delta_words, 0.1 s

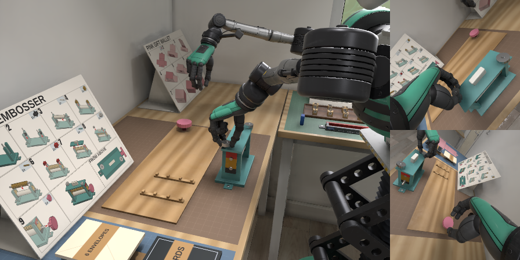R 29 381 1203, 0 100 -1, -58 -1 -81, 28, tips 15 25 124, 23 69 126, 6 68 126, -10 40 66, -21 39 60. L 89 432 860, 0 100 -2, 81 -1 -58, 12, tips 17 -33 124, 23 -59 125, 6 -61 125, -10 -42 58, -21 -41 53. Base. Camera 1295, 0 42 91, 100 -1 0

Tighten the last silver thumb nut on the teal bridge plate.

R left 1 close 1t499499500i500500500m500500500r500500499l500500500 L left 2 near 2 cw 22 close 12t498497499i500501500m500502499r500500500l500501501 B500500500
